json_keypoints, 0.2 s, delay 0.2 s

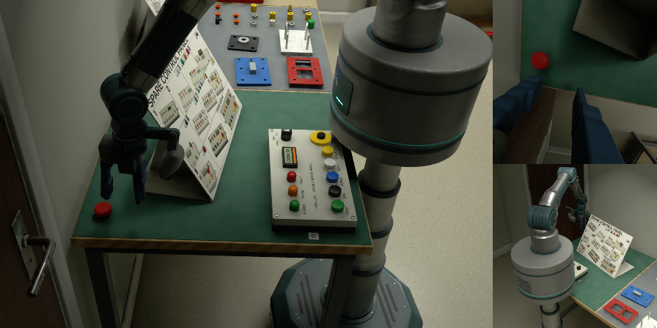R 653 235 101, -1 0 -100, -98 19 1, 54. Base. Camera 539 1107 911, -11 -76 -64, -99 10 4
{"arm": {"points": [653.6, 235.2, 220.5, 689.3, 227.9, 100.3, 616.3, 242.0, 100.7]}, "base": [0.0, 0.0, 0.000]}

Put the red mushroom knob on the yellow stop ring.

{"arm": {"points": [669.7, 220.5, 211.0, 703.3, 215.5, 90.8, 634.5, 224.5, 91.3]}}
